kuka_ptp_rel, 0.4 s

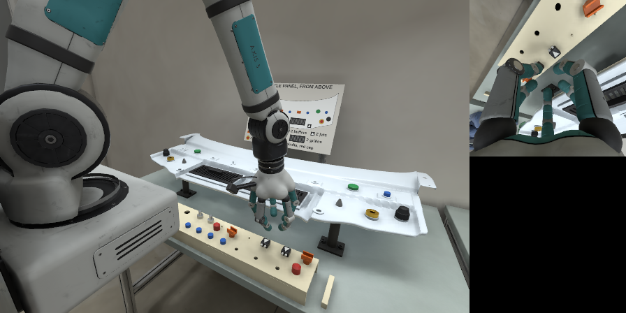R joints 28 19 136 1 16 -19, 413 -182 141, 14 -7 -99, 98 -16 15, 40, tips 0 -28 147, 27 -8 147, 17 23 146, -17 22 147, -26 -9 147. Torso joints 752. Base. Camera -66 -357 485, 80 50 -33, 53 -85 1

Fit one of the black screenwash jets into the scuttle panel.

PTP_REL {A1 -2.98, A2 2.44, A3 3.23, A4 1.18, A5 -7.66, A6 -5.31}
GRIP(40.2)
